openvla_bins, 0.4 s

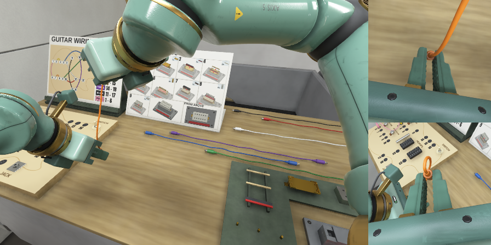R -142 -88 342, -62 10 78, 69 -41 60, 10. L -205 77 437, 22 38 90, 92 22 -32, 10. Base. Head -35 34. Camera 422, 0 -83 -56

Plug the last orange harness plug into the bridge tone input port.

129 164 146 114 120 96 1 100 133 107 129 87 100 0 128 128 128 128 128
